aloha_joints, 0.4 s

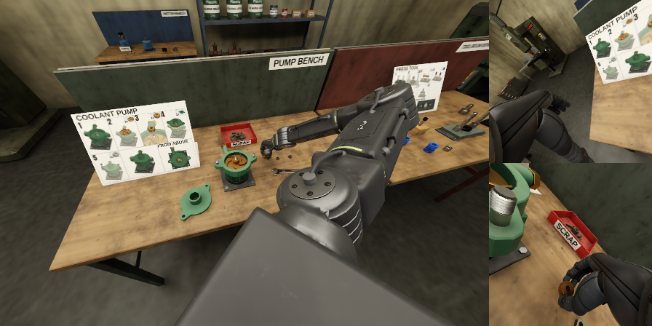R joints 61 105 -103 103 38 -22 71, 328 -590 36, 0 0 -100, 86 -50 0, 19, tips 12 23 104, 20 55 106, 5 55 105, -8 34 48, -18 34 43. L joints 103 37 -90 105 68 -81 69, 559 102 305, 0 0 -100, -100 0 0, 81, tips 13 10 103, 18 -89 104, 3 -90 105, -11 -90 102, -24 -88 86. Torso joints 750. Base. Head -56 48. Camera 98 -67 599, 38 -56 -74, -83 -56 0
[1.806, 0.652, -1.572, 1.826, 1.189, -1.415, 1.204, 1.00, 0.013, 0.010, 0.103, 0.018, -0.089, 0.104, 0.003, -0.090, 0.105, -0.011, -0.090, 0.102, -0.024, -0.088, 0.086, 1.068, 1.834, -1.805, 1.801, 0.657, -0.384, 1.240, 0.24, 0.012, 0.023, 0.104, 0.020, 0.055, 0.106, 0.005, 0.055, 0.105, -0.008, 0.034, 0.048, -0.018, 0.034, 0.043, 0.750, 0.000, 0.000, 0.000, -0.970, 0.830]

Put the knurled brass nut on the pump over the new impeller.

[1.806, 0.653, -1.572, 1.825, 1.189, -1.415, 1.203, 1.00, 0.013, 0.010, 0.103, 0.018, -0.089, 0.104, 0.003, -0.090, 0.105, -0.011, -0.090, 0.102, -0.024, -0.088, 0.086, 0.698, 1.928, -1.445, 1.805, 1.403, -0.196, 0.393, 0.06, 0.014, 0.038, 0.100, 0.019, 0.046, 0.103, 0.005, 0.049, 0.103, -0.009, 0.036, 0.047, -0.018, 0.034, 0.043, 0.749, 0.000, 0.000, 0.000, -0.969, 0.830]
